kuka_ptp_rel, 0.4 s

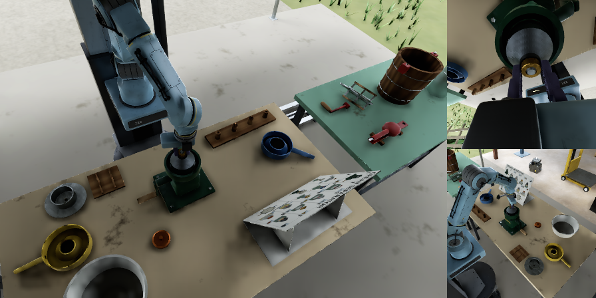R joints 16 29 26 104 -31 59 20, 545 24 236, 0 1 -100, -32 -95 -1, 29. Torso joints 455. Base. Camera 1032 -191 973, -48 36 -80, 50 86 9

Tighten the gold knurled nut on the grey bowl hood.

PTP_REL {A1 -6.73, A2 -0.64, A3 -10.64, A4 -1.27, A5 6.67, A6 -0.58, A7 39.94}
GRIP(14.9)
SET_torso({t1 -0.9})
